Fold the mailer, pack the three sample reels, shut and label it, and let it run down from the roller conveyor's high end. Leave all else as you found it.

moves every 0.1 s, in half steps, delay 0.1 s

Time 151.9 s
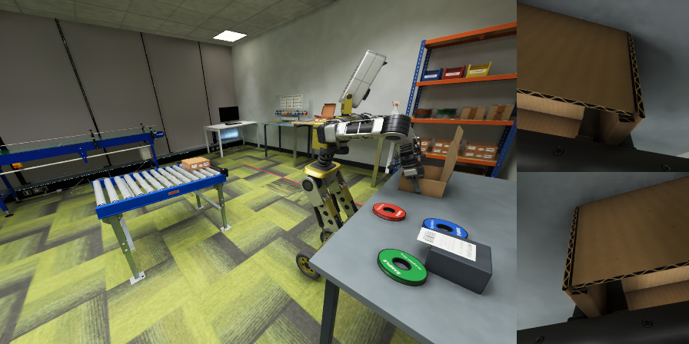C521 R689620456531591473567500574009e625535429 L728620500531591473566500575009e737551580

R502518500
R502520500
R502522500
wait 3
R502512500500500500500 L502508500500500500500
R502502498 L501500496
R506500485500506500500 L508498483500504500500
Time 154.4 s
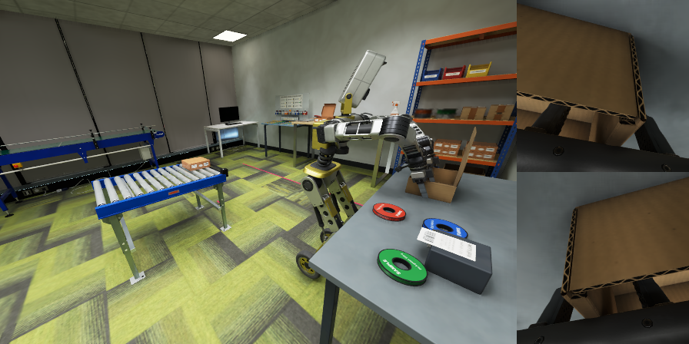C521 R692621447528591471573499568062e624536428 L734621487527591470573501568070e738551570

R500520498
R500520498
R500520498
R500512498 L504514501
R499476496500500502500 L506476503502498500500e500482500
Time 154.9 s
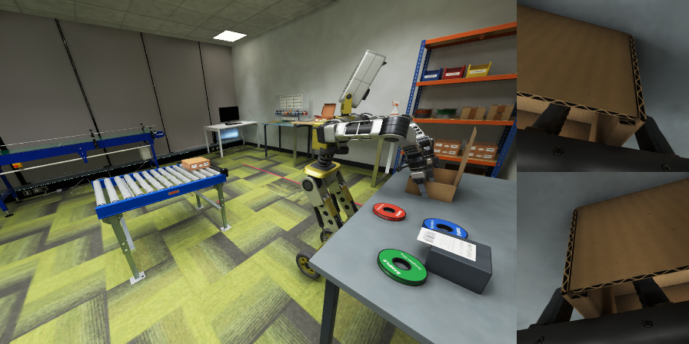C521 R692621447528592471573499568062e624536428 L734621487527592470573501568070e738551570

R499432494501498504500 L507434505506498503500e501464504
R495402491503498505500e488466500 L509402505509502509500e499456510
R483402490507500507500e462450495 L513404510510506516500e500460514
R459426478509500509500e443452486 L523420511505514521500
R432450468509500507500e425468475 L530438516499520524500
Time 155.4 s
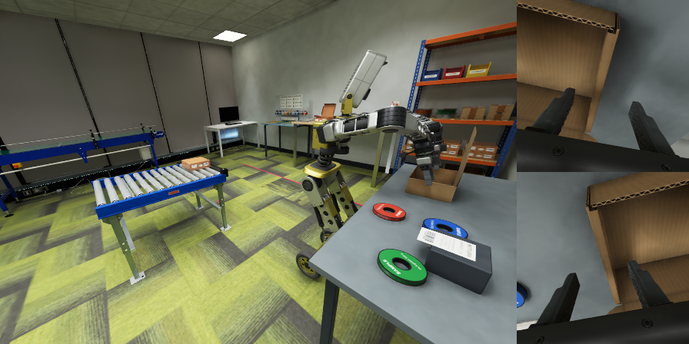C521 R687600444522595477573500569062e614524426 L738600489515596475576505565070e738542574

R412478462507500507500e411486470 L534456517494524525500
R407496457505500505500e405498471 L534468517491526523500
R405502457503500505500e400504476 L536472515487526522500
R403502458503500505500e396510481 L540472514485524520500
R403502458503500505500e394514489 L545476510481522518500
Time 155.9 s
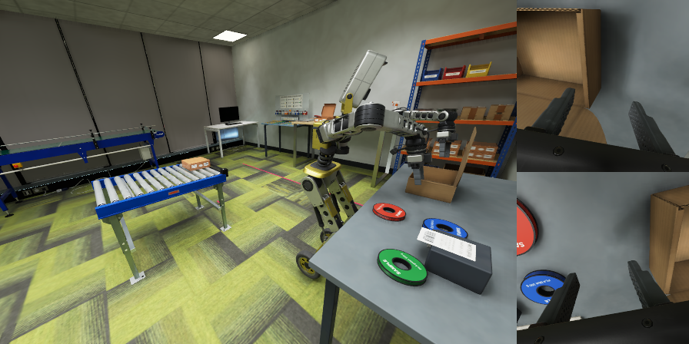C521 R662597433518597482572499569062e587524419 L748589494487593466585528544070e736543582

R405504459503500505500e395516498 L550478503476520515500
R405508459503500505500e396522506 L555484496472514510500
R405516459505502505500 L558488488469508506500
R409526459503502505500 L559490482465504501500
R412538462503500506500 L557492480464502499500
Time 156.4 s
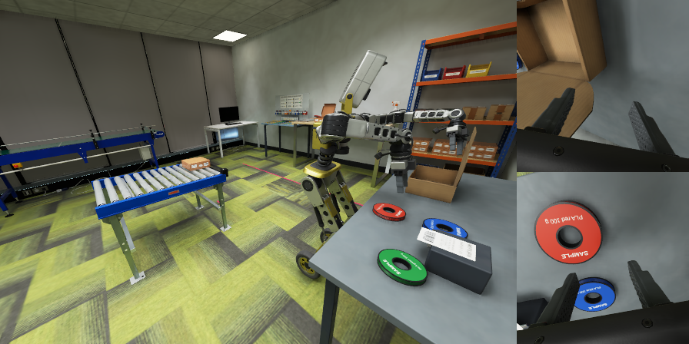C521 R636600421515598485573499569062e558531421 L763585492474579444586545524070e736546582

R412542462503500506500 L557494480464502499500
R418542464503500505500 L553494481468502500500
R450526479 L534496489480500499500
R483508494
hold
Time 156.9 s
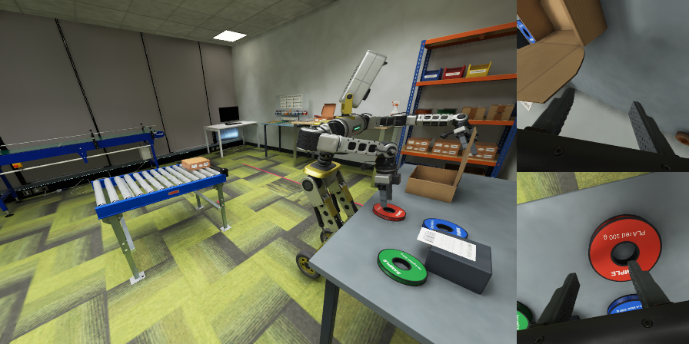C521 R620608415512598488572500569062e543541426 L774583488473564428586549512070e737550579

R502500500
L500500500500500500500
hold
hold
R500498498
hold
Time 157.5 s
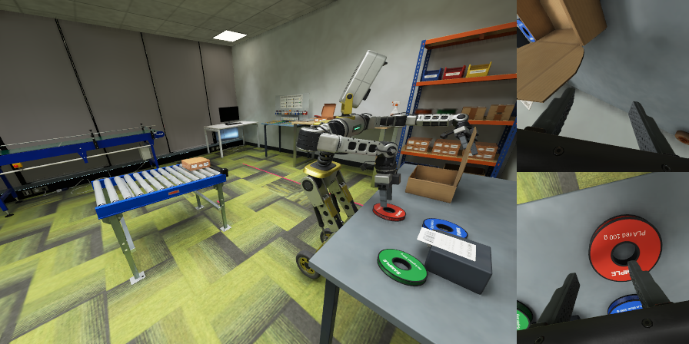C521 R620608415512598487573500569062e543540426 L774583488474564428586549512070e737550579

hold
hold
R505528497
R509552491e516514488
R507554491e518520488
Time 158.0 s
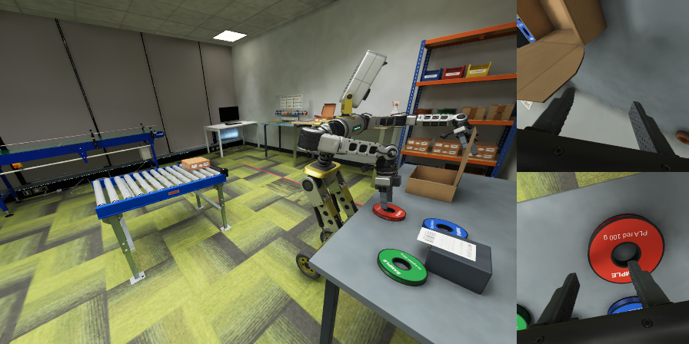C521 R622613413512598488573500569062e545542425 L774583488474564428586549512070e737550579

R505544495
R502538498
R500532500
R500518500
R500506500
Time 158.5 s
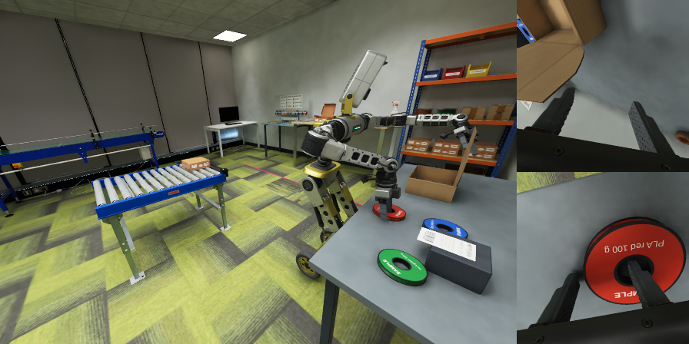C521 R622622413512598488573500569062e548544423 L774583488474564428586549512070e737550579

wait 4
R498500500
hold
hold
hold
R500500500500500500460
R500500500500500500460
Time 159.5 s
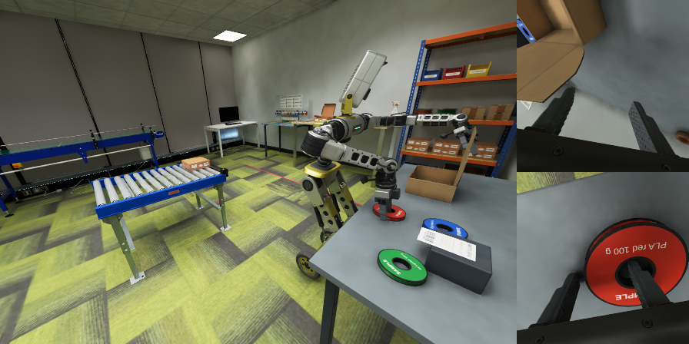C521 R622623413512598487573500569062e547544423 L774583488474564428586549512070e737550579

R500500500500500500460
R500500500500500500460
hold
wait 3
R507454507
R518412517
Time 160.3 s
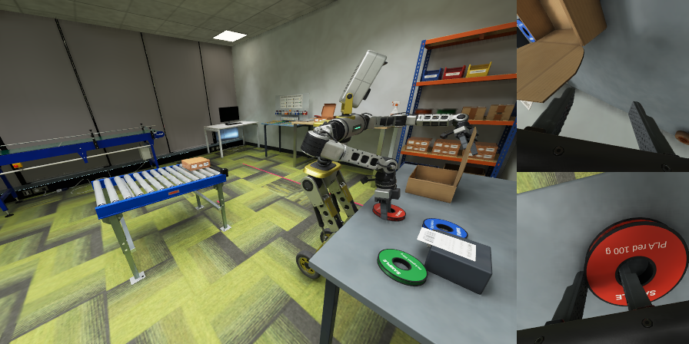C521 R622619413512598487573500569040e547544424 L774583488474564428586549512070e737550579

R537408535
R557426552
R568438562e572452476
R574446565
R583462560
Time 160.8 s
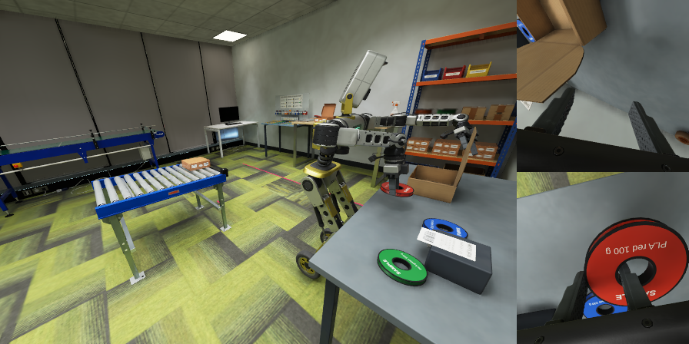C521 R637599427512598487573501569040e561533419 L774583488474564428586549512070e737550579

R591478555
R596490550
R598496548e615482502
R600498548e615484512
R602498549e614488522
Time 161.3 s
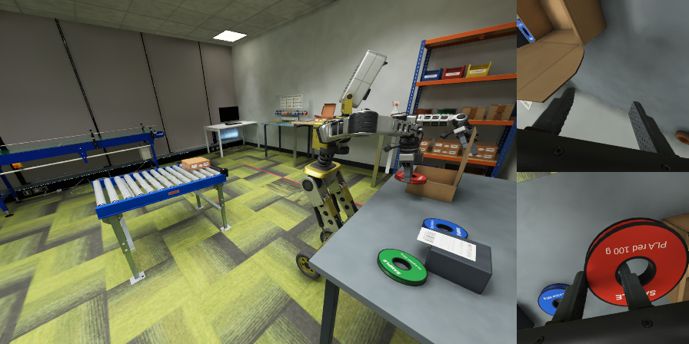C521 R664596441511599487573501569040e593527418 L774583488474564428587549512070e737550579

R601500546
R601500546
R601498546
R601500546e594508549
R601504544e591512557
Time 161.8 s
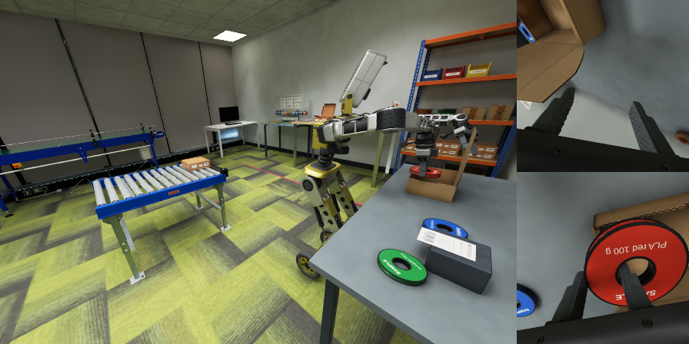C521 R691596455511599487573500569040e622528429 L774583488474564428586549512070e737550579

R593516541e581520558
R567550527e557538540
R537584511e535552521
R514594498e521552509
R505584495e510542503
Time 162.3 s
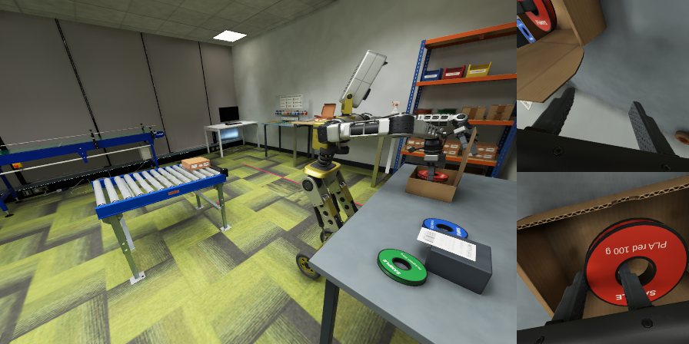C521 R707612462511599487573500569040e637538440 L774583488474564428586549512070e737550579

R501564494
R498542498
R498520498
hold
R500500498
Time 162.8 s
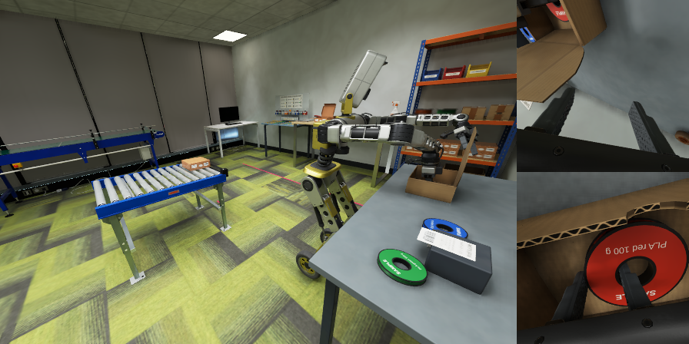C521 R707622461512598487573500569040e638544440 L774583488474564428586549512070e737550579

hold
R500500500500500500520
hold
R498494500
R498470502
R498440502
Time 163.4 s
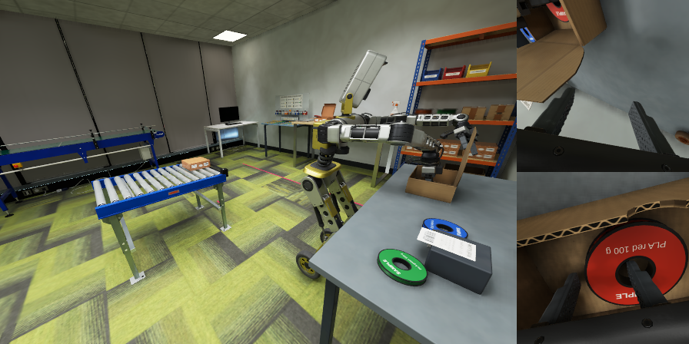C521 R706619461512598487573500569060e637543440 L774583488474564428586549512070e737550579

R495416505
R489404507e483444494
R473410490e470444484
R456428470e452454469
R439460447e434470454
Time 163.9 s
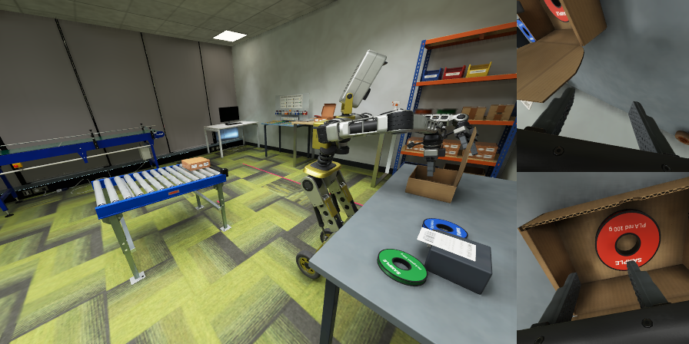C521 R701596459512598487573500569060e630529435 L774583488473564428586549512070e737550579

R429488432
R426500421
R433502416
R439500413
R444500409e427504472
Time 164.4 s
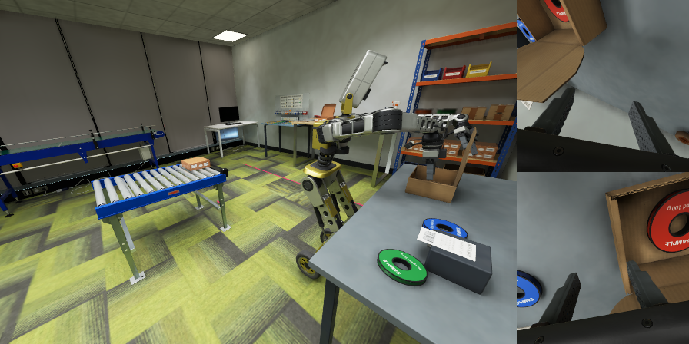C521 R682595437513598487572500569060e608529422 L774583488474564428586549512070e737550579

R448502406e430502478
R448500406
R448500406
R448502406
R448508408
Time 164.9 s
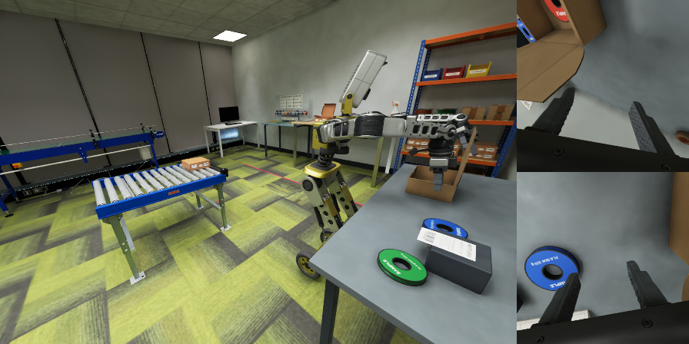C521 R668595412512598488572500569060e590532417 L774583488474564428586549512070e737550579

R446518410e450512495
R445532416
R447540420
R446548422
R450546426
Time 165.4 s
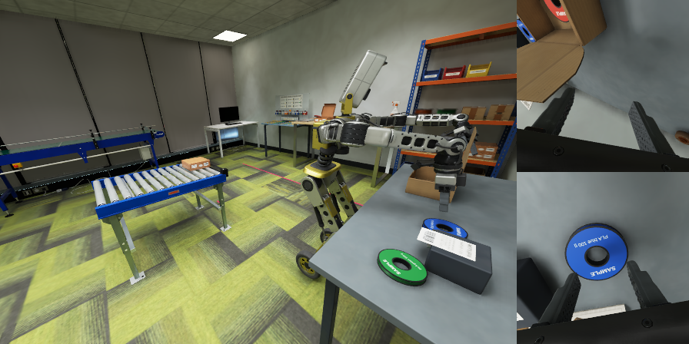C521 R653604388512598488572500569060e578538415 L774583488474564428586549512070e737550579

R468530455
hold
hold
R502498500
R502504498500500500503
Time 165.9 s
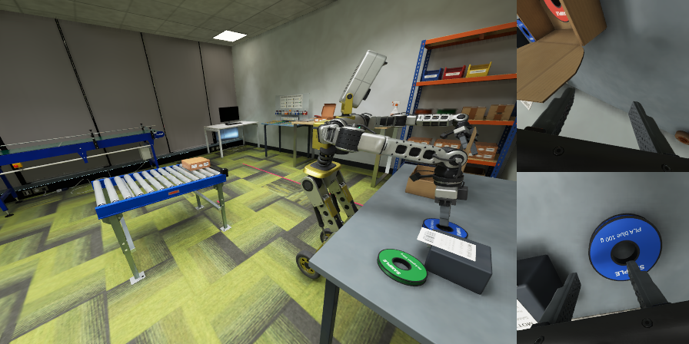C521 R649608383512598487573500569060e576540415 L774583488474564428586549512070e737550579

R505526497
R507550495e519516497
R507554495e516516498
R505544497e510514499
R500538498
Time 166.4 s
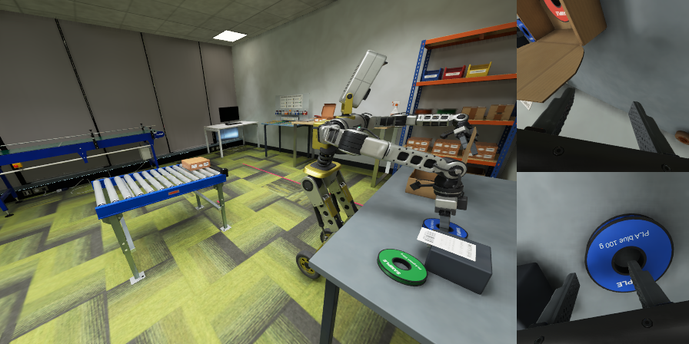C521 R651618382512599488572500569063e580544415 L774583488474564428586549512070e737550579

R500530498
R500518500
hold
hold
hold
R500500500500500500460
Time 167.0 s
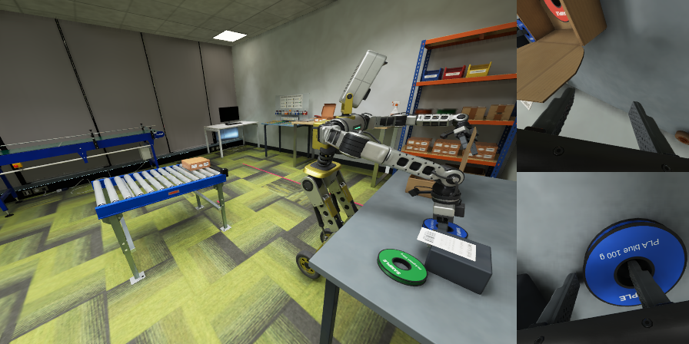C521 R651622381512598487572500569063e581546415 L774583488474564428586549512070e737550579

R500500500500500500460
R500500500500500500460
R500500500500500500490
R500500500500500500490
R500500500500500500490
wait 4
R501456510
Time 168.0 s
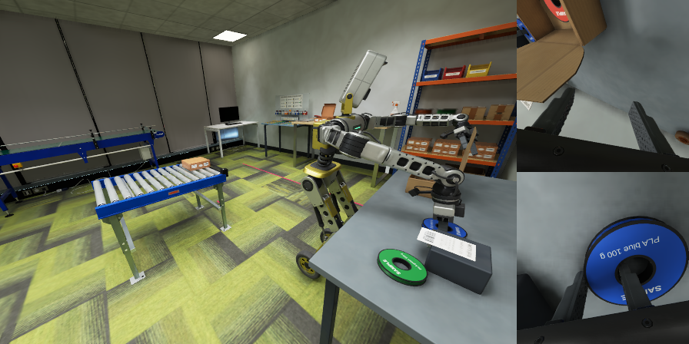C521 R651622381512598488573500569040e581546415 L774583488474564428586549512070e737550579

R505416525500498500500
R509410554500494500500
R511434582500490500500e479464505
R513446595500488500500e485464506
R517452599502488500500
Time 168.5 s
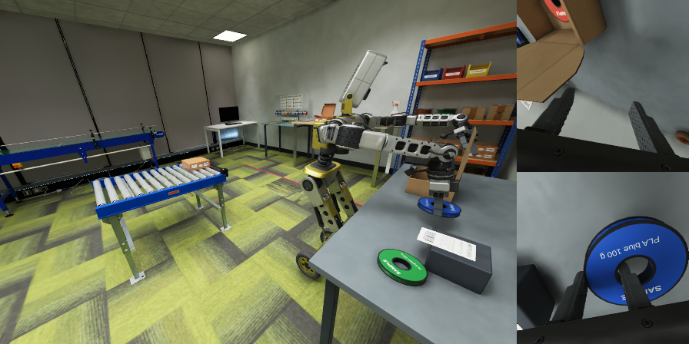C521 R653603398513598488568500574040e575536416 L774583488474564428586549512070e737550579

R525458598502490500500
R539466596500490500500
R558480589500490500500
R574490579502492500500e580482505
R581498574502494500500e591484511
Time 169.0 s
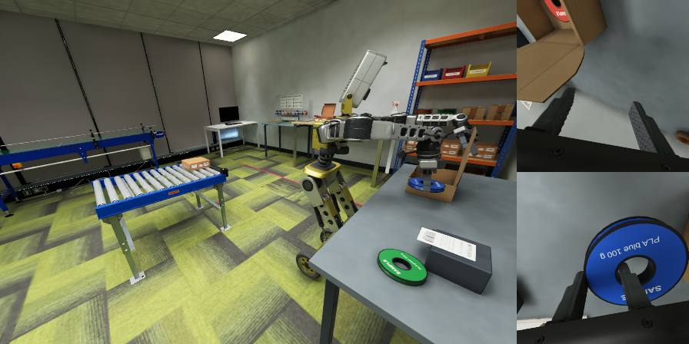C521 R665596423513599489561501579040e588531417 L774583488474564428586549512070e737550579

R585498572500494498500e593488517
R585500574500494498500
R585500574500494498500
R583500572500494498500
R583498572500494498500e587500542
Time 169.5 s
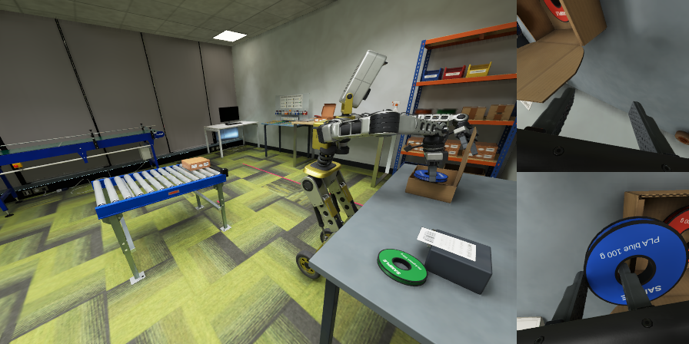C521 R688596443514598490557500582040e614530424 L774583488474564428586549512070e737550579

R583498572500494500500e586502550
R581506570500494500500e583508556
R567534556502494498500
R547564537500496498500
R526580516
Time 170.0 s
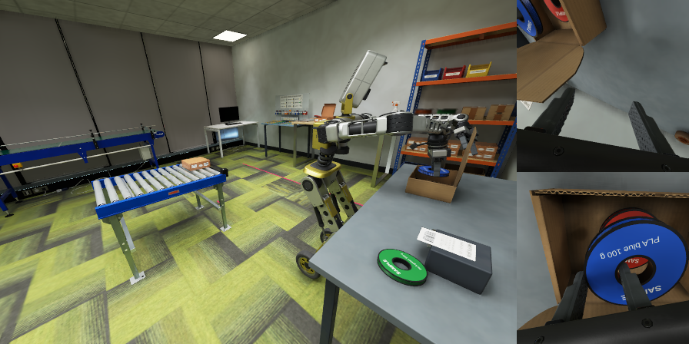C521 R707603459514599491553500585040e634535437 L774583488474564428586549512070e737550579

R510578503
R500562498
R498542498e502518500
R498522498e500506500
hold
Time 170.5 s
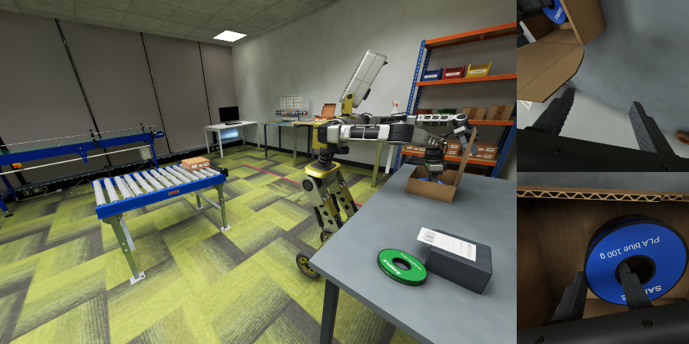C521 R709618460515598491552500585040e636543438 L774583488474564428586549512070e737550579

hold
hold
R500500500500500500520
R500496500
R498470502
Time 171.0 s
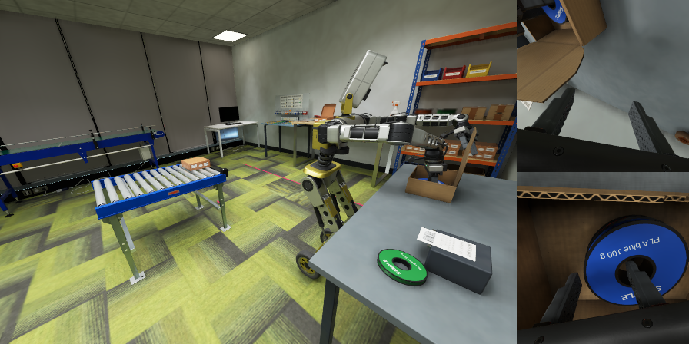C521 R708618460515598491553500585060e636543438 L774583488474564428586549512070e737550579

R495440503
R491416505
R481406503e479444491
R456424482500504500500e459448474
R433454460500508502500e435464457
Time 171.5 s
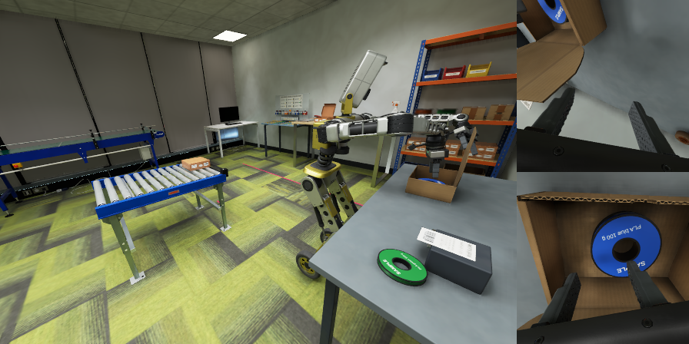C521 R703597459515598490553500585060e630531434 L774583488473564428586549512070e737550579

R419480444502510500500e422480449
R414496438502510500500e414488450
R410502435500510502500
R410502435500510502500
R412500433500510500500
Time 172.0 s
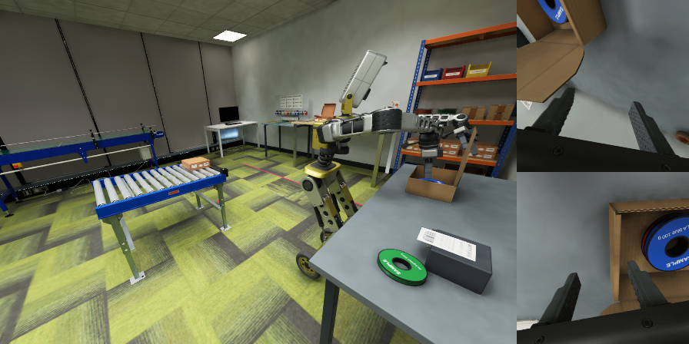C521 R680595442514598490561500579060e606528421 L774583488473564428586549512070e737550579

R417500432500510500500
R419502428500510502500e409504483
R422502424500510502500e409506489
R424500423500510502500e412512494
R424500421500510502500e417512501
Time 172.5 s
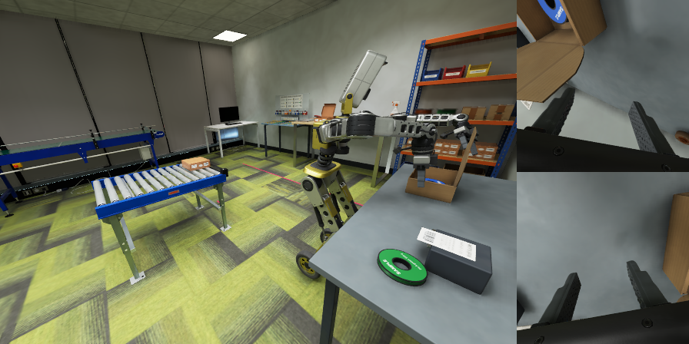C521 R658595422513598488568500573060e580531417 L774583488474564428586549512070e737550579

R426500421500510500500e421514505
R426500423500510500500e424514510
R424500423500510502500
R426500421500510502500
R426500421500510500500
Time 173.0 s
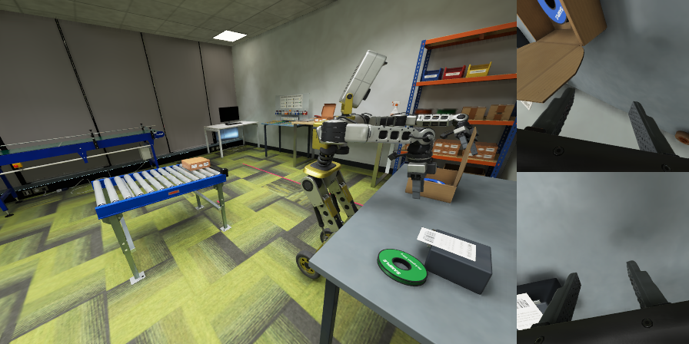C521 R637595401512599488575500567060e560535419 L774583488474564428586549512070e737550579

R424502423500510500500
R424500423498510502500
R426500421498510502500
R426504423500510500500e470506514
R424508425500510500500e478502511
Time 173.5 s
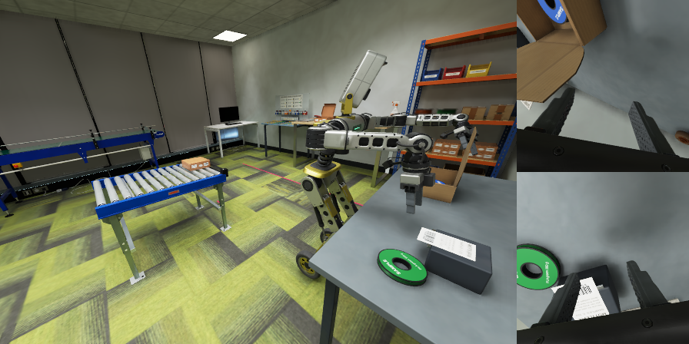C521 R617595379510599487581500559060e549539423 L774583488474564428586549512070e737550579

R421512426498510500500
R421516426500510500500
R421516428500510502500
R421516428498510502500
R421518428498510500500
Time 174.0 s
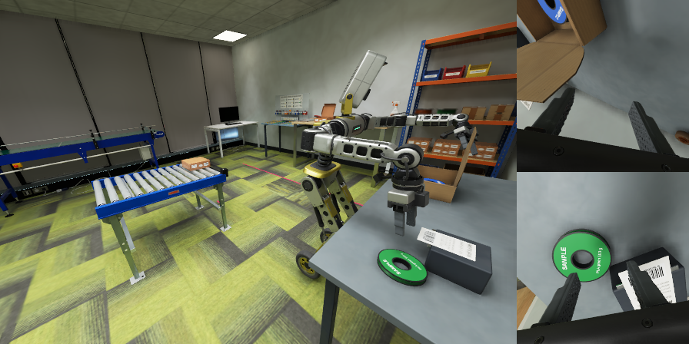C521 R595599359509599486586500552060e546542424 L774583488474564428586549512070e737550579

R426516433500508500500
R457510458
R488502486498502502500
hold
R500500500
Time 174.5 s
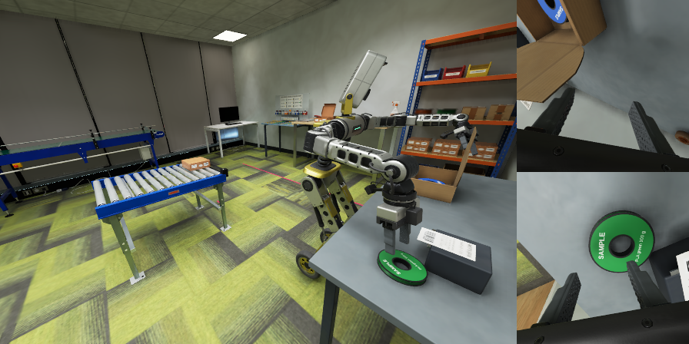C521 R585601350508598485588500548060e549543423 L774583488474564428586549512070e737550579

R500508498500500500503e502492498 Le500492500
R503536494500494500500
R505566491500488500500
R504578488500488500500
R503568490500492500500
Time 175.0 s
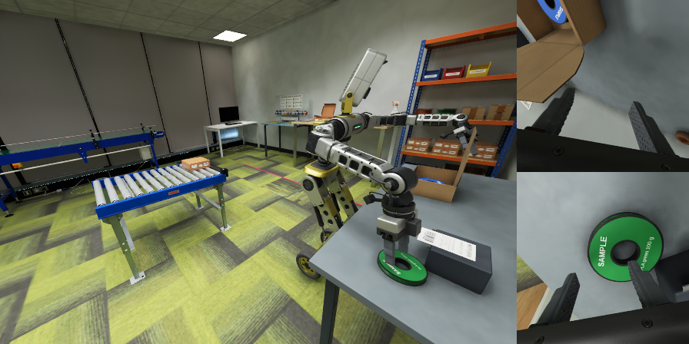C521 R586613348509599486584500554063e552545421 L774583488474564428586549512070e737549579

R503554494500496500500
R502542498
R500524500
hold
R500500500
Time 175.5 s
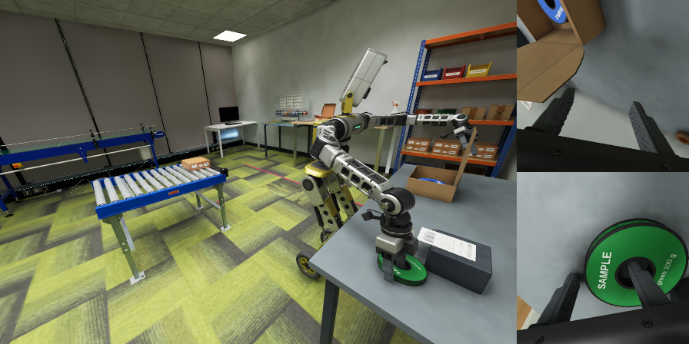C521 R586623347509599486583500555063e555548420 L774583488474564428586549512070e737549579

hold
R500500500500500500460
R500500500500500500460
R500500500500500500460
R500500500500500500490
R500500500500500500490
R500500500500500500490
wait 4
R483456508
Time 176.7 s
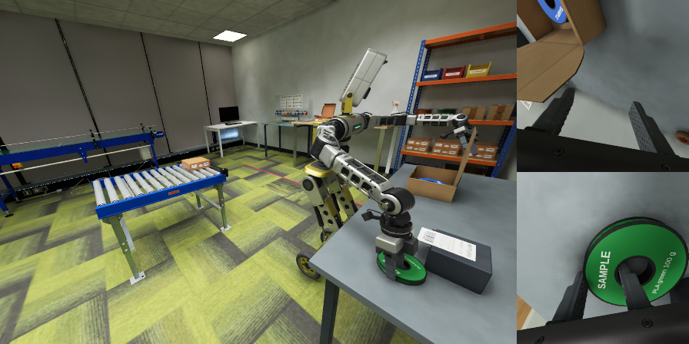C521 R586623347509599486583500555039e555548420 L774583488474564428586549512070e737549579

R470414514
R480392515500498498500
R506398515500494498500e478472513
R540426534500486500500e485476508
R569456556500480502500
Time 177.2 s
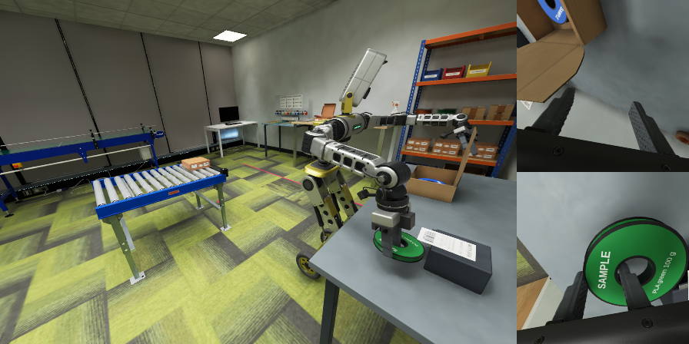C521 R584600351511598485582500558039e546541424 L774583488474564428586549512070e737550579

R582480566502476500500
R585490568502476498500
R587496571502482498500
R585498572500490500500
R585498574500492500500e517486492
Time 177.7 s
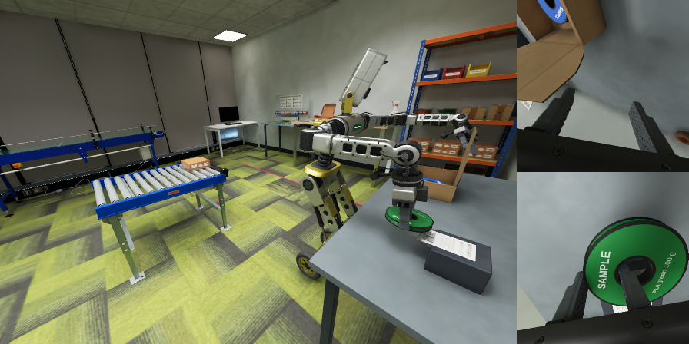C521 R606596370512598488569500572039e546541424 L774583488474564428586549512070e737549579

R583498574
R583498572502496498500
R583502572502494498500
R583500572
R583498574500496500500
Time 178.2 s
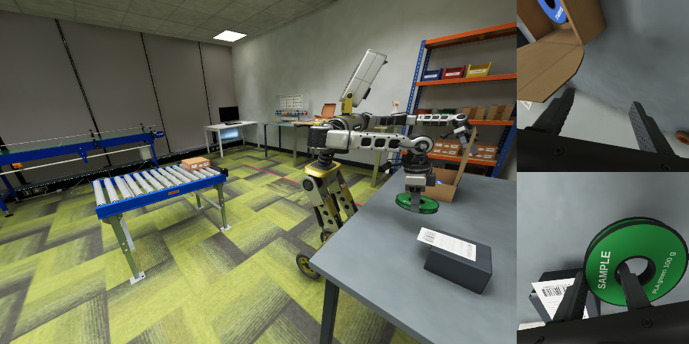C521 R629596390513598488565500576039e555537420 L774583488474564428586549512070e737550579

R583498574500494500500e561480482
R583500572500494498500e567476485
R583498572502494498500
R583500574502494500500
R583500572
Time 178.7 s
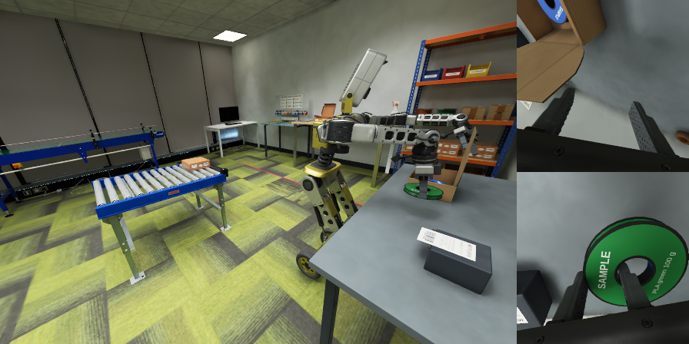C521 R651596410513599489562500579039e575533416 L774583488474564428586549512070e737550579

R583498572500496498500
R581498572500494498500e588488506
R581498572500494500500e591486513
R583498572500494500500e594490519
R583500574e591494525
